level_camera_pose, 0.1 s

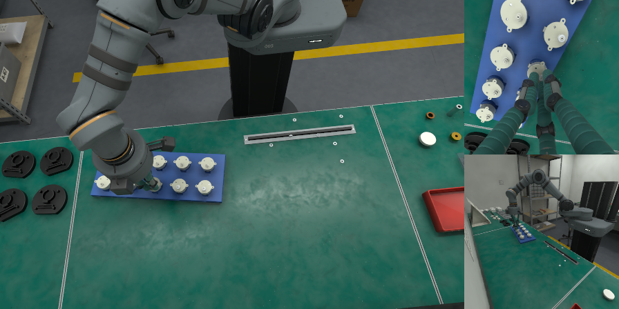R -231 664 226, 0 100 0, 89 0 -45, 9. Base. Camera 1528, -4 91 41, 100 4 0
R442666306500600500589500455009 B500500500

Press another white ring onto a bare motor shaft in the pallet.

R442666306500600500589500455006
